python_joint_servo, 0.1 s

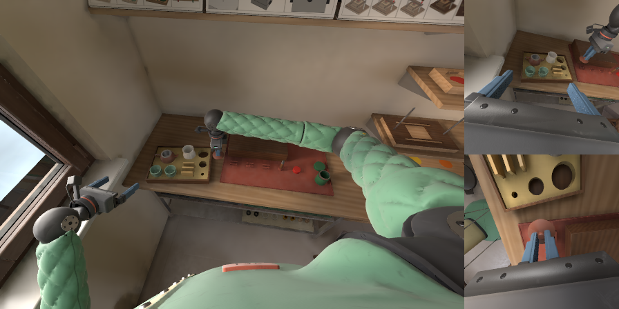R joints 52 34 -74 102 58 -89 -12, 703 -79 149, 0 0 -100, 97 -24 0, 14. L joints -20 12 15 141 43 -67 -24, 532 296 286, 78 -37 -50, -43 -90 0, 110. Torso joints 916. Base. Head -13 52. Camera 133 -17 868, 59 -14 -79, -22 -97 0
right.servo_j([0.910, 0.586, -1.297, 1.775, 1.011, -1.562, -0.210])
right.gripper.move(0.014)
left.servo_j([-0.353, 0.205, 0.256, 2.457, 0.746, -1.162, -0.412])
left.gripper.move(0.110)
torso.move(0.916)
base.move(0.000, 0.000, 0.000)
head.move(-0.226, 0.909)

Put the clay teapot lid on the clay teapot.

right.servo_j([0.926, 0.502, -1.301, 1.705, 1.000, -1.573, -0.201])
right.gripper.move(0.009)
left.servo_j([-0.354, 0.206, 0.257, 2.457, 0.747, -1.162, -0.413])
head.move(-0.224, 0.908)
